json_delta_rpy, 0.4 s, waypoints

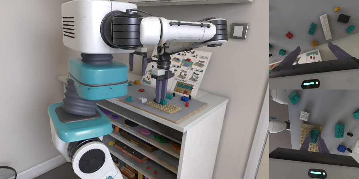R 382 -9 36, 0 0 -100, 97 23 0, 30. L 459 361 99, 0 0 -100, -10 100 0, 128. Base. Camera -243 -771 395, 50 81 -30, 86 -51 5

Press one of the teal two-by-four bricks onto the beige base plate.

{"right": {"position": {"x": -0.2, "y": -0.2, "z": -1.0}, "grip": 0.38}, "left": {"position": {"x": 0.0, "y": 0.0, "z": -0.5}}}
